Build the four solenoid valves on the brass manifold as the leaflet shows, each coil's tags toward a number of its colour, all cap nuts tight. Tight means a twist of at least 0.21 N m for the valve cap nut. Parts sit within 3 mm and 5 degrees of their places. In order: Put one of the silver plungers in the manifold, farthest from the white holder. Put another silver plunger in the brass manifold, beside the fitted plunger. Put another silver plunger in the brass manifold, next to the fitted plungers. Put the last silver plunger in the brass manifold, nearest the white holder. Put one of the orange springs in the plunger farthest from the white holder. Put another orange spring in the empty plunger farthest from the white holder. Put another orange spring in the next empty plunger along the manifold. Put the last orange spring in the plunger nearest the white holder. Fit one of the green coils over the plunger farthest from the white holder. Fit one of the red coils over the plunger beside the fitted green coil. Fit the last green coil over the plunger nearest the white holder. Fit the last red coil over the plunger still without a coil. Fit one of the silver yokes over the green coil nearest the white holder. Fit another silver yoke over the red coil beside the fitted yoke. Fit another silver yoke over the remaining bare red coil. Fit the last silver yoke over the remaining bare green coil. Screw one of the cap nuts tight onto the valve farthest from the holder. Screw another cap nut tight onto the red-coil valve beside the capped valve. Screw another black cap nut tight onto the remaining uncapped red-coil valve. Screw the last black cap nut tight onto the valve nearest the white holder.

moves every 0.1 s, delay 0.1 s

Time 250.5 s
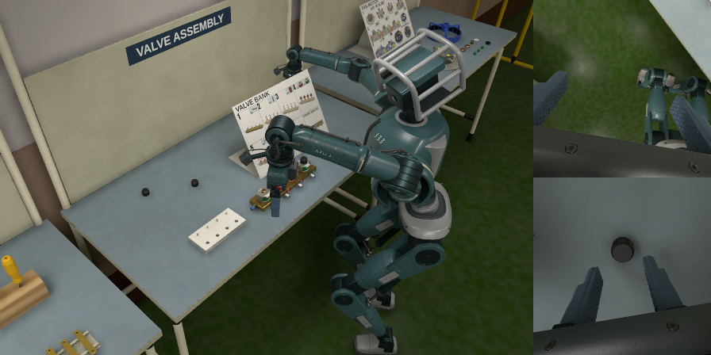C541 R530794734500600500446501584044e596742698 L507715476500600499516501599110e578680461

hold
hold
hold
R498504498
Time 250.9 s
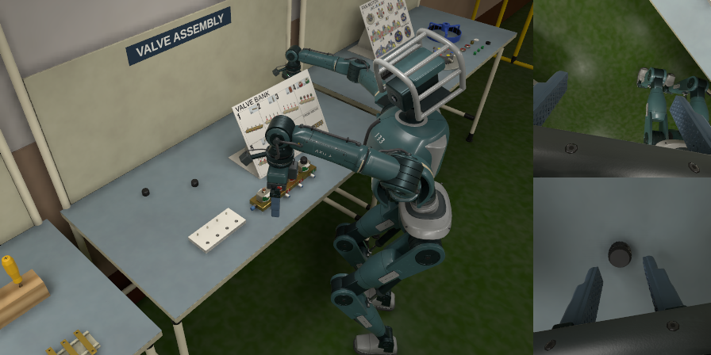C541 R530794733500600500446500584044e596742697 L507715476500600499516501599110e578680461

R497509496
R497513497e498499500
R498513499e500500499
R500513500
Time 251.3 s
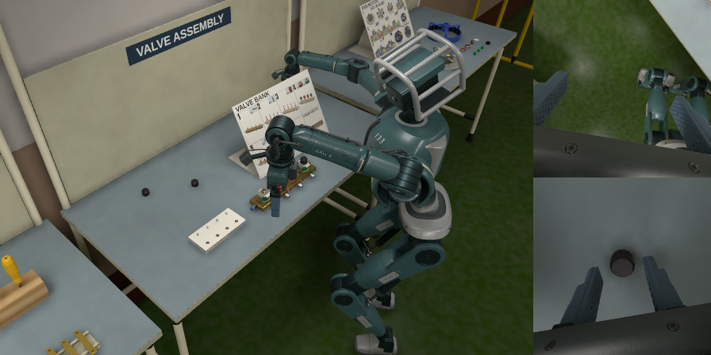C541 R529799732500600500446500584044e595742697 L507715476500600499516501599110e578680461

R500513500500500500491
R500508500
R500503500500500500478
hold
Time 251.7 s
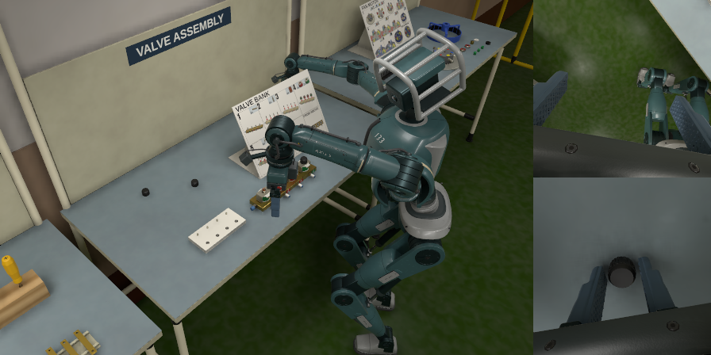C541 R529803732500600500446500584031e595744697 L507715476500600499516501599110e578680461

hold
hold
R500499500
R500492500
R502484498
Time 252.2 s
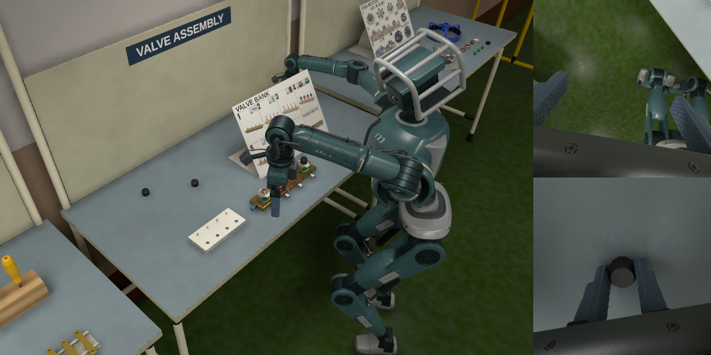C541 R529802732500600500446500584027e595743697 L507715476500600499516501599110e578680461

R510476490
R520472480
R531478469
R538487460
